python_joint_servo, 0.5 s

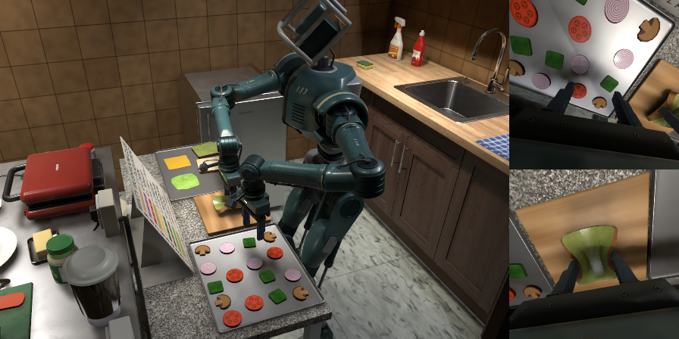R joints 82 -8 -98 77 -96 82 81, 388 131 53, 0 0 -100, 10 -99 0, 59. L joints 86 82 -93 118 -93 84 -126, 365 370 105, 0 0 -100, 30 -96 0, 70. Torso joints 455. Base. Camera 601 1332 915, -21 -83 -52, -97 24 0
right.servo_j([1.431, -0.148, -1.705, 1.344, -1.678, 1.432, 1.407])
right.gripper.move(0.059)
left.servo_j([1.504, 1.425, -1.623, 2.061, -1.631, 1.473, -2.202])
left.gripper.move(0.070)
torso.move(0.455)
base.move(0.000, 0.000, 0.000)

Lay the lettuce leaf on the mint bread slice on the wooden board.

right.servo_j([1.422, -0.152, -1.713, 1.333, -1.684, 1.424, 1.402])
right.gripper.move(0.099)
